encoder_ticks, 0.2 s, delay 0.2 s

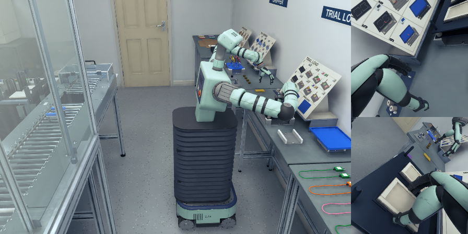R joints 77 53 -61 107 118 -69 -5, 451 -39 87, -1 2 -100, 0 100 2, 53, tips 13 5 105, 17 70 105, 3 71 105. L joints 77 99 -67 122 106 -53 28, 473 291 141, 0 0 -100, -85 52 0, 66, tips 12 0 105, 18 -79 106, 4 -78 105. Torso joints 212. Base. Camera -231 -1599 877, 1 88 -47, 100 -3 -3
2921,2646,1358,3268,3386,1258,1987,53,13,5,105,17,70,105,3,71,105,2926,3173,1287,3432,3259,1445,2368,66,12,0,105,18,-79,106,4,-78,105,212,0,0,2048

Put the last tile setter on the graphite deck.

2923,2648,1359,3268,3388,1257,1990,58,13,2,105,17,73,105,3,74,105,2838,3212,1251,3396,3111,1546,2462,80,12,7,105,18,-85,106,4,-85,105,212,0,0,2048
